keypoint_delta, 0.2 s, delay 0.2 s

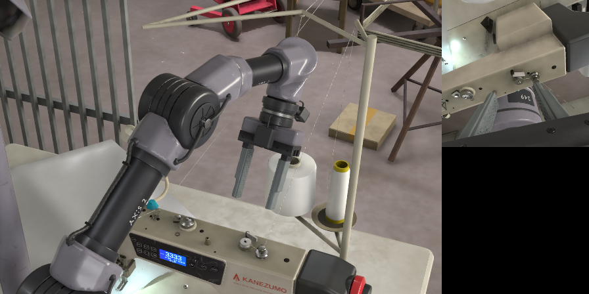R 61 874 1062, -26 85 -46, 87 0 -50, 60. Camera 1182, 0 58 81, 100 0 0

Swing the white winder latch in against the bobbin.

R500499501499498498499498498
